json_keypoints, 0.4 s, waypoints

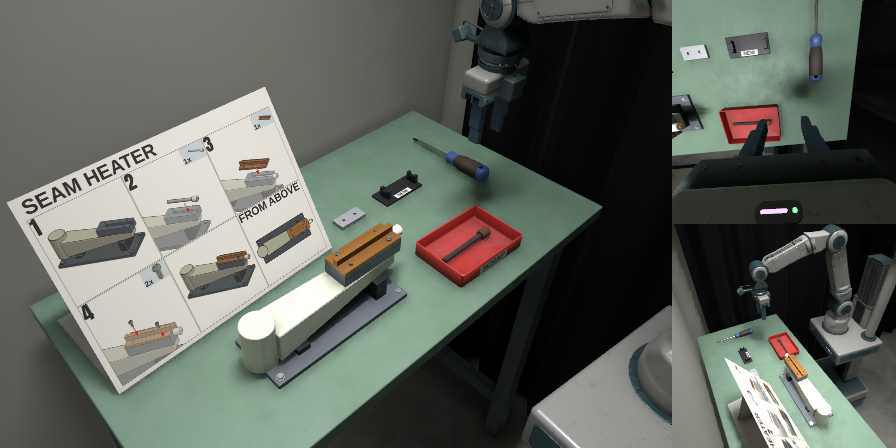R 519 -5 175, 1 0 -100, 10 -100 0, 48. Camera -62 712 730, 62 -43 -66, -57 -82 -1
{"arm": {"points": [518.7, -4.7, 294.7, 516.0, 28.9, 174.7, 522.5, -38.5, 174.7]}}

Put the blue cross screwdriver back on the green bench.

{"done": true}
